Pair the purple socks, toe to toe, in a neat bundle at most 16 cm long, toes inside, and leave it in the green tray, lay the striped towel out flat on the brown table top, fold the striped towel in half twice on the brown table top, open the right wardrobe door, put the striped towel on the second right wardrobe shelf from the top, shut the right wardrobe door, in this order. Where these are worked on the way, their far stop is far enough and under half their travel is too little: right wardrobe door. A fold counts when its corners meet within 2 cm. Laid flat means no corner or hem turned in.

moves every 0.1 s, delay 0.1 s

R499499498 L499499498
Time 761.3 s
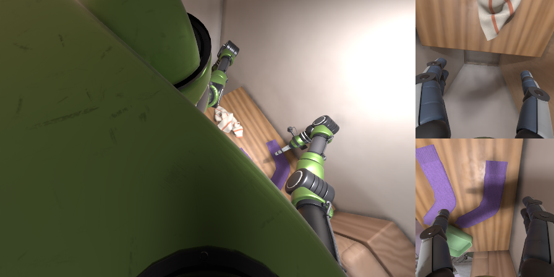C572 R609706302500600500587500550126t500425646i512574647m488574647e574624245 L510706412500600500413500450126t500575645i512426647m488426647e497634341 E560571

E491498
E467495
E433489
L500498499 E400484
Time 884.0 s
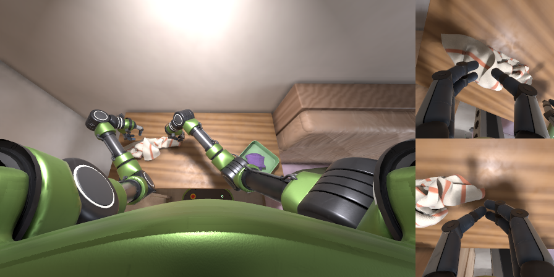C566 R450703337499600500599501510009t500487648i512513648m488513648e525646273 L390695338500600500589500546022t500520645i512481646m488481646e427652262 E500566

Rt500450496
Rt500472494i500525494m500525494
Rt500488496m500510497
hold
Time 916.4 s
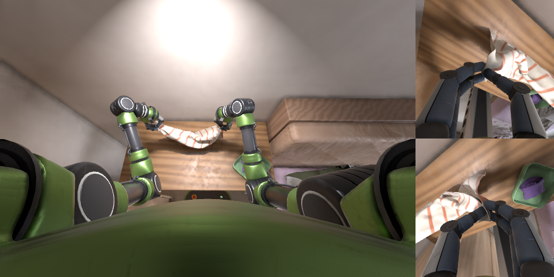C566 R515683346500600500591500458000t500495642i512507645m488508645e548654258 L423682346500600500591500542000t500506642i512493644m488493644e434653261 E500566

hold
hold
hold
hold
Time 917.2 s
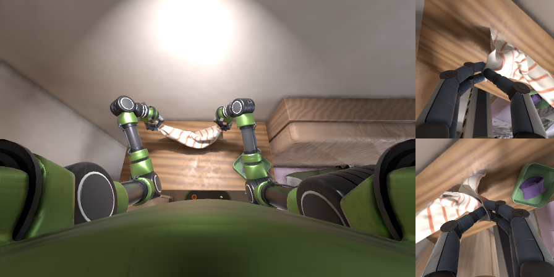C566 R515683346500600500591500458000t500495642i512507645m488508645e548654258 L423682346500600500591500542000t500506642i512493644m488493644e434653261 E500566

hold
hold
hold
R503498500 L498498500
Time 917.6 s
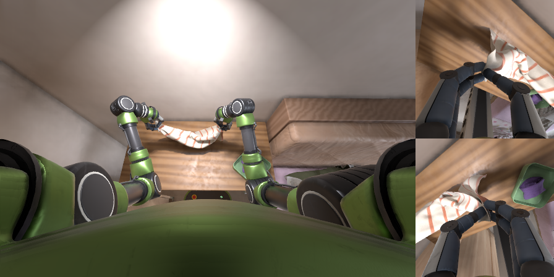C566 R515683346500600500591500458000t500495642i512507645m488508645e548654258 L423682346500600500591500542000t500506642i512493644m488493644e434653261 E500566

R506497502 L496497501500499500500
R509495503 L492495502500498500500
R512494503 L489493503
R515493504 L487492505500497501500
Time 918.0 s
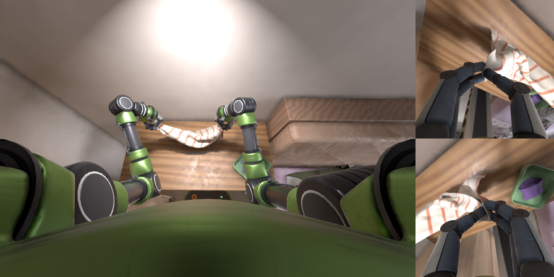C566 R517682347500600500591500458000t500495642i512507645m488508645e548654258 L422681347500600499590500543000t500506642i512493644m488493644e434653262 E500566

R517492504 L487491505
R515493504 L488492504501497501500
R512494502 L491494503
R508496501 L494496501
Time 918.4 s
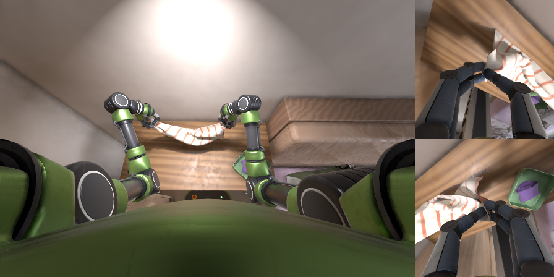C566 R522680349500600500591501458000t500495642i512507645m488508645e548653260 L418679348500600500589500546000t500506642i512493644m488493644e432652264 E500566

hold
hold
hold
hold
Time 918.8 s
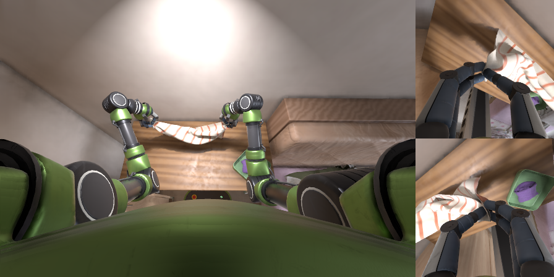C566 R523679349500600500591500458000t500495642i512507645m488508645e549653261 L417678349500600500588500547000t500506642i512493644m488493644e432652265 E500566

hold
hold
hold
hold
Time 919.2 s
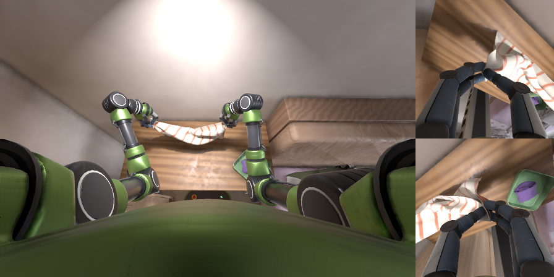C566 R523679349500600500591500458000t500495642i512507645m488508645e549653261 L417678349500600500588500547000t500506642i512493644m488493644e432652265 E500566

hold
hold
hold
hold
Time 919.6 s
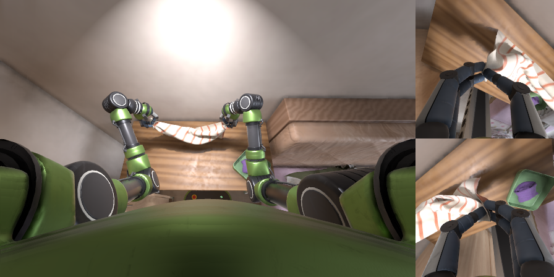C566 R523679349500600500591500458000t500495642i512507645m488508645e549653261 L417678349500600500589500547000t500506642i512493644m488493644e432652265 E500566

hold
hold
hold
hold
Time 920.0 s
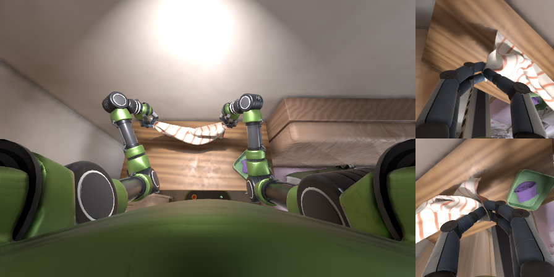C566 R523679349500600500591500458000t500495642i512507645m488508645e549653261 L417678349500600500588500547000t500506642i512493644m488493644e432652265 E500566

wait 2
L500499499
L499499500
R501498500 L497498501
R501498501 L496498501
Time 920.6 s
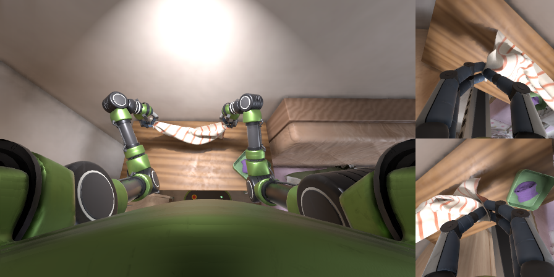C566 R523679349500600500591500458000t500495642i512507645m488508645e549653261 L416678349500600500589500547000t500506642i512493644m488493644e432652265 E500566

R501498502 L494498502
R501498502 L494499502
R501498502 L493498502
R501498502 L493498502
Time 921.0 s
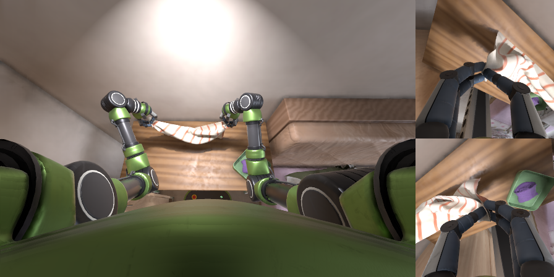C566 R523679350500600500591500458000t500495642i512507645m488508645e548653261 L415678350500600500589500547000t500506642i512493644m488493644e431652266 E500566

R502498502 L492498502
R502498502 L492499502
R503498502 L492499502
R503498502 L493499501
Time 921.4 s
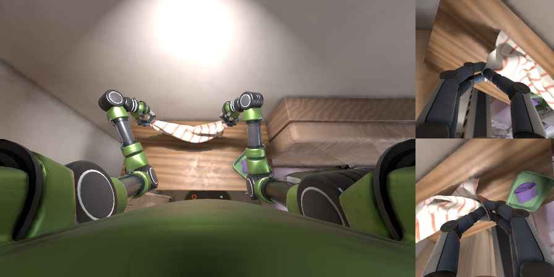C566 R524678351500600500591500458000t500495642i512507645m488508645e548653262 L412678351500600500588500547000t500506642i512493644m488493644e430651267 E500566

R503498502 L493499501
R502498502 L493499501
R502498502 L493498501
R502498502 L493498501
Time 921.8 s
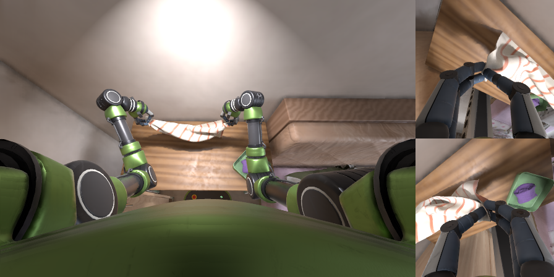C566 R524678352500600500591500458000t500495642i512507645m488508645e549653263 L410678352500600500589500546000t500506642i512493644m488493644e429651269 E500566

R502498502 L493498502
R502498502 L494499502
R502498502 L494499502499500500500
R501498502 L494499502
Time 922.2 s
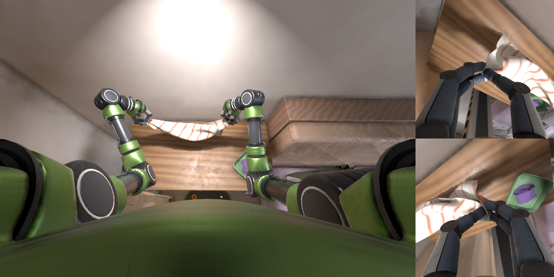C566 R525678353500600500591500458000t500495642i512507645m488508645e549652264 L408678352500600500588500547000t500506642i512493644m488493644e427650270 E500566

R501498502 L494499501
R501498502 L494499501
R501498501 L495498501
R501498500
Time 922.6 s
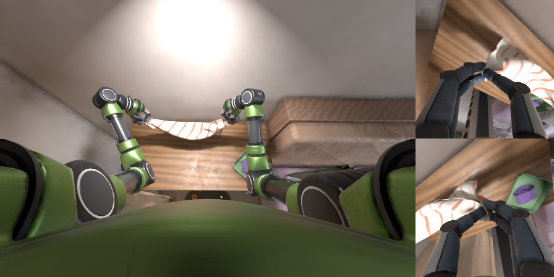C566 R525677354500600500591500458000t500495642i512507645m488508645e549652265 L406678353500600499589501547000t500506642i512493644m488493644e426650271 E500566

hold
hold
R501499499
hold
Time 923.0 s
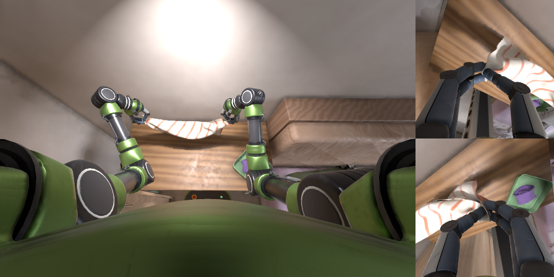C566 R525677354500600500591500458000t500495642i512507645m488508645e549652266 L405677354500600499589501547000t500506642i512493644m488493644e426649272 E500566

hold
R501499499
hold
hold
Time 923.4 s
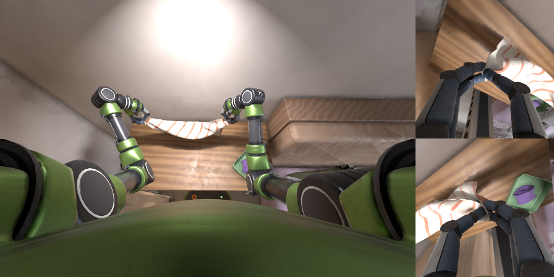C566 R525677354500600500591500458000t500495642i512507645m488508645e549652266 L405677354500600499589501547000t500506642i512493644m488493644e426649272 E500566

hold
hold
hold
hold
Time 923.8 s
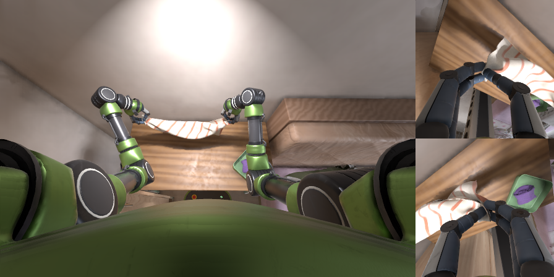C566 R525677354500600500591500458000t500495642i512507645m488508645e549652266 L405677354500600499589501547000t500506642i512493644m488493644e426649272 E500566

hold
L500499499
R502500499 L499499499
L497498499
R503500499 L496498500
R503499498 L495498500
R503498498 L494499500
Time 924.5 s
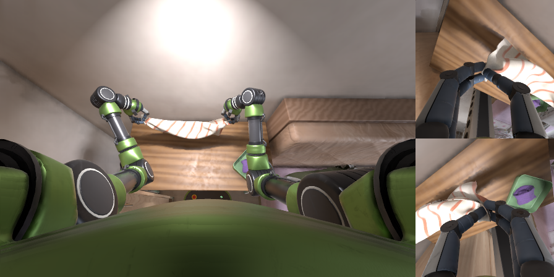C566 R526677354500600500591500458000t500495642i512507645m488508645e549652266 L404677354500600499588501547000t500506642i512493644m488493644e425649272 E500566

R503498498 L494499499
R504499499 L495499499
R504499499 L495499499
R504500499500500499500 L495499499
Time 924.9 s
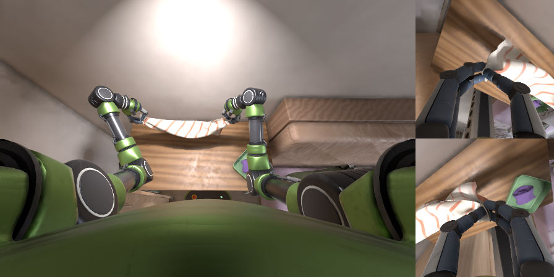C566 R526677354500600500591500458000t500495642i512507645m488508645e549652266 L402677354500600499588501547000t500506642i512493644m488493644e425649273 E500566

R504499499 L494499498
R504499499 L494499498
R503499498 L494499498
R503499498 L495498499
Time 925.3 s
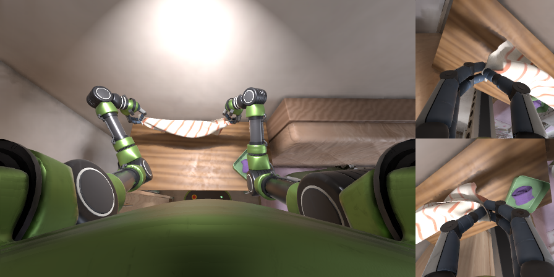C566 R527677354501600500591500458000t500495642i512507645m488508645e549652266 L400677354500600499589501547000t500506642i512493644m488493644e424648273 E500566

L496498499
R502500498
hold
hold
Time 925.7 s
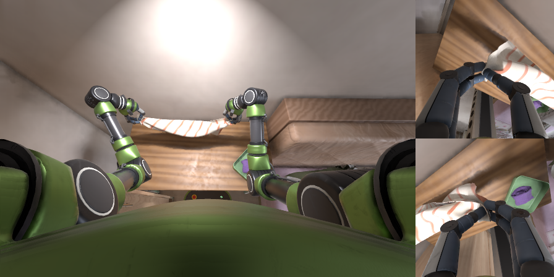C566 R528677354501600500591499458000t500495642i512507645m488508645e549652266 L398677354500600499589501547000t500506642i512493644m488493644e423648274 E500566

hold
R501499499
hold
hold
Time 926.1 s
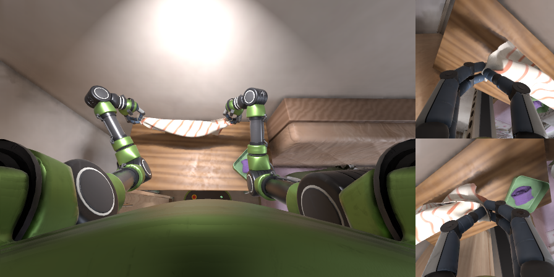C566 R528677354501600500591499458000t500495642i512507645m488508645e549652265 L398677354500600499589501547000t500506642i512493644m488493644e423648274 E500566

hold
R500499493 L501499498
R500498487 L502499496
R498497479 L503498494
R497496472500501500500 L503498492501499500500
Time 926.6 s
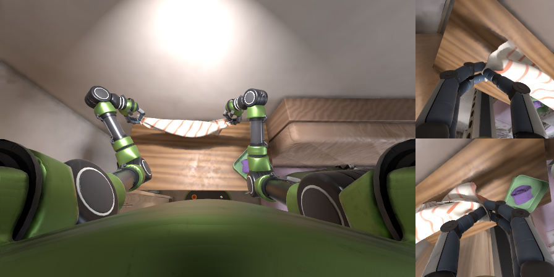C566 R528677352501600500591499458000t500495642i512507645m488508645e549652264 L399677353500600499589501547000t500506642i512493644m488493644e423648274 E500566

R497495466500502501500 L503496491
R497495462 L503496491
R497495461500503500500 L503495490
R496496461 L503496490
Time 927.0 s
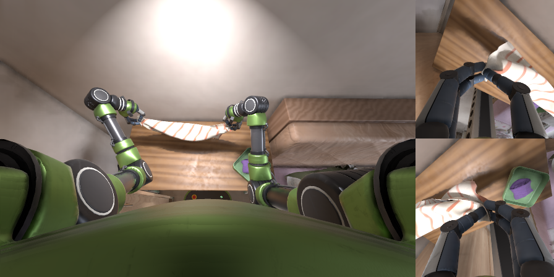C566 R527675342500600500590500456000t500495642i512507645m488508645e549654256 L399676351500600500588500547000t500506642i512493644m488493644e424649272 E500566

R495496463500503500500 L503497490500499500500
R495497464 L503497491
R496497466500502500500 L503497491
R496498467500502500500 L503497491
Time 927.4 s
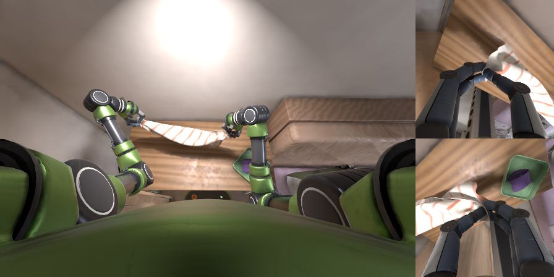C566 R525674331500600501589500454000t500495642i512507645m488508645e550655246 L400675349500600500588500548000t500506642i512493644m488493644e425650270 E500566

R497497468500502500500 L503497491
R497497470500503501500 L503497492
R498497472 L504498492500499500500
R498498474500502500500 L504498492
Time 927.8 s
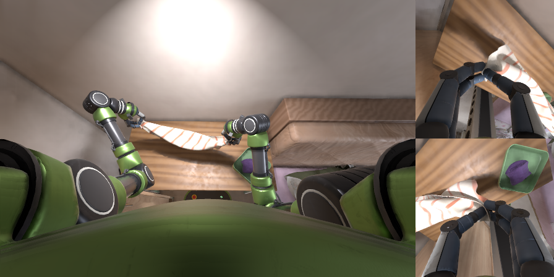C566 R524674322500600501588500452000t500495642i512507645m488508645e552654236 L401675346500600500588500548000t500506642i512493644m488493644e426650268 E500566

R498498475500502500500 L504498492
R498498476499503500500 L503498493
R497498478 L503499493
R497499479500503500500 L503498493500499500500
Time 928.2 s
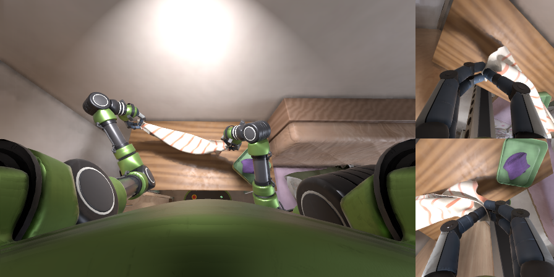C566 R523673314500600500586500449000t500495642i512507645m488508645e554653228 L402674345500600500587500549000t500506642i512493644m488493644e427651267 E500566

R496500481 L503498494
R496500482500502500500 L503498494
R497499484500502501500 L503499495
R498499486500502501500 L503499495
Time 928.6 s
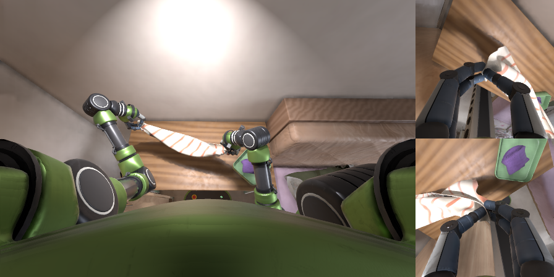C566 R522673309500600501585500447000t500495642i512507645m488508645e556652223 L403674343500600500587500549000t500506642i512493644m488493644e428652265 E500566

R499499488500503500500 L503499496
R499499491 L503499496500499500500
R500499493500502500500 L503499496
R500499494500502500500 L503499497
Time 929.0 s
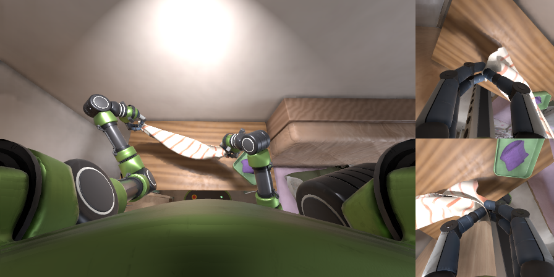C566 R521673305500600501584500445000t500495642i512507645m488508645e558651219 L403674342500600500587500550000t500506642i512493644m488493644e428652264 E500566

L503499498
R500500498 L503499498
R500502500500499500500 L503500498
R500504502500498500500 L503501498
